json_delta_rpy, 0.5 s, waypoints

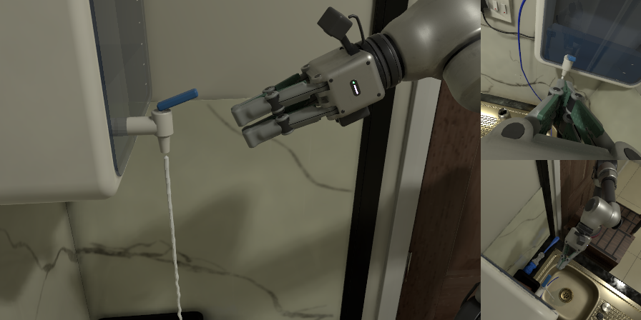R 750 6 1546, 91 -1 -42, -2 -100 -1, 0. Camera 805 471 1708, -8 -91 -41, -100 9 -1

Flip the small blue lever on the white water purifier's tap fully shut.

{"arm": {"position": {"x": 54.8, "y": -5.0, "z": 20.0}, "rotation": {"roll": 0.1, "pitch": 0.0, "yaw": 0.0}}}
